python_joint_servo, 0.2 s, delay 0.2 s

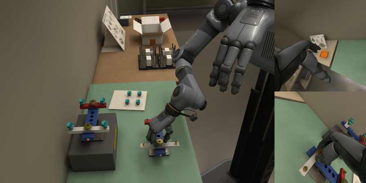R joints 28 28 -55 101 3 -82 76, 557 -59 114, 0 1 -100, 98 -21 -1, 25, tips 17 25 123, 25 66 124, 6 67 125, -14 43 57. L joints 112 79 -77 90 -93 90 -129, 573 218 589, 0 0 -100, -95 -31 0, 96, tips 17 13 122, 29 -106 123, 6 -107 125, -18 -107 121. Torso joints 816. Base. Camera 982 519 875, -40 -71 -58, -85 52 -4
right.servo_j([0.486, 0.481, -0.964, 1.762, 0.054, -1.427, 1.319])
right.gripper.move(0.025)
right.move_thumb(0.017, 0.025, 0.123)
right.move_index(0.025, 0.066, 0.124)
right.move_middle(0.006, 0.067, 0.125)
right.move_ring(-0.014, 0.043, 0.057)
left.servo_j([1.951, 1.383, -1.337, 1.566, -1.631, 1.574, -2.246])
left.gripper.move(0.096)
left.move_thumb(0.017, 0.013, 0.122)
left.move_index(0.029, -0.106, 0.123)
left.move_middle(0.006, -0.107, 0.125)
left.move_ring(-0.018, -0.107, 0.121)
torso.move(0.816)
base.move(0.000, 0.000, 0.000)

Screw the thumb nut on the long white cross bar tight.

right.servo_j([0.584, 0.777, -1.018, 1.852, 0.585, -0.900, 0.564])
right.gripper.move(0.032)
right.move_thumb(0.017, 0.022, 0.123)
right.move_index(0.026, 0.070, 0.124)
right.move_middle(0.006, 0.071, 0.124)
right.move_ring(-0.013, 0.040, 0.065)
left.servo_j([1.953, 1.382, -1.337, 1.562, -1.630, 1.576, -2.249])
torso.move(0.814)
